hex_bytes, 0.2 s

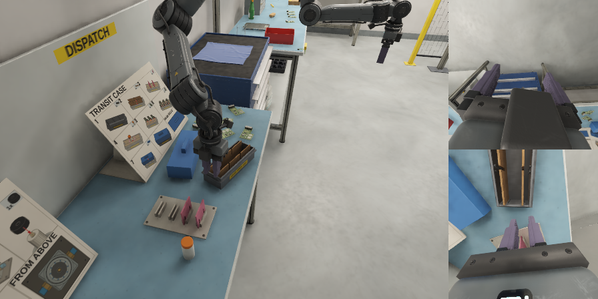R -43 607 631, 0 100 1, 90 0 -44, 24. L 741 490 1275, 0 100 0, -51 0 -86, 94. Base. Camera 708, 0 64 77, 100 1 0

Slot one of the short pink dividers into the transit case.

6227917F8801806727BFE800800800800800800000800800800
